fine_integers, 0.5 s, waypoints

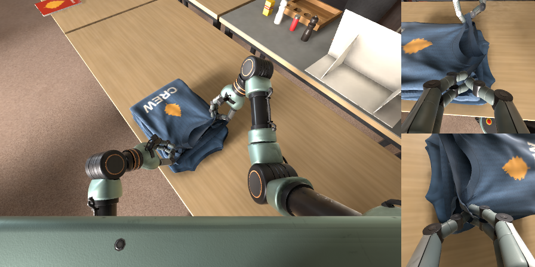R 538 -63 888, -4 42 -90, 75 61 25, 0, tips 0 -5 142, 12 9 146, -12 9 145. L 388 100 892, 48 -53 -70, -77 -63 -6, 0, tips 0 4 142, 12 -9 145, -12 -5 144. Base. Head 0 60. Camera 119 0 1481, 50 0 -87, 0 -100 0
53831,-6254,88816,-11739,-26185,-5576,0,0,-465,14184,1151,885,14554,-1152,861,14547,38815,10025,89191,23845,-11707,10478,0,0,399,14196,1152,-865,14519,-1151,-544,14432,0,0,0,2,10502

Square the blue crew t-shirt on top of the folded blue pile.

52331,-7550,88599,-11653,-26455,-6464,0,0,1310,13165,1152,-925,13637,-1152,-926,13640,37114,9230,88937,23432,-11514,10919,0,0,-1388,13092,1151,938,13612,-1152,967,13651,-57,-43,-1,3,10485
